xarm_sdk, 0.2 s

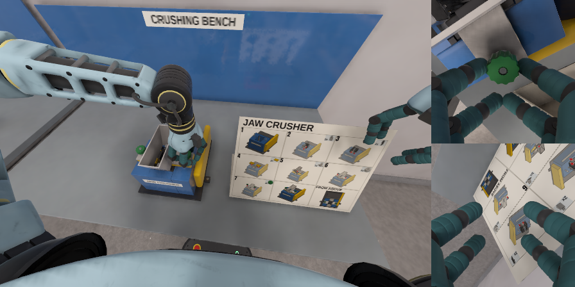R 331 -332 314, 0 -1 -100, 87 49 0, 36, tips 19 -26 131, 19 26 131, -19 26 131, -19 -26 131. L 349 101 182, 0 0 -100, 84 -55 0, 25, tips 19 20 131, 19 -21 131, -19 -7 128, -19 7 128. Camera 127 6 549, 60 5 -80, 9 -100 0
right.set_servo_cartesian([331.1, -332.5, 314.0, -179.8, 0.4, 119.6])
right.set_gripper_position(278)
right.move_thumb(18.5, -26.2, 130.8)
right.move_index(18.6, 26.4, 131.1)
right.move_middle(-18.6, 26.2, 131.1)
right.move_ring(-18.6, -26.4, 131.1)
left.set_servo_cartesian([349.2, 101.0, 181.9, 180.0, -0.1, 57.0])
left.set_gripper_position(188)
left.move_thumb(18.8, 20.1, 131.1)
left.move_index(18.6, -20.8, 130.9)
left.move_middle(-18.6, -7.4, 127.5)
left.move_ring(-18.6, 7.1, 127.6)

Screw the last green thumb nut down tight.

right.set_servo_cartesian([331.2, -332.7, 314.0, -179.8, 0.4, 119.6])
right.set_gripper_position(280)
right.move_thumb(18.5, -26.2, 131.6)
right.move_index(18.6, 26.3, 131.1)
right.move_middle(-18.6, 26.4, 131.2)
right.move_ring(-18.6, -25.8, 131.2)
left.set_servo_cartesian([355.4, 98.7, 182.6, 180.1, -0.2, 79.4])
left.set_gripper_position(248)
left.move_thumb(18.8, 25.1, 131.1)
left.move_index(18.6, -25.8, 130.9)
left.move_middle(-18.6, -12.4, 127.5)
left.move_ring(-18.6, 12.1, 127.6)
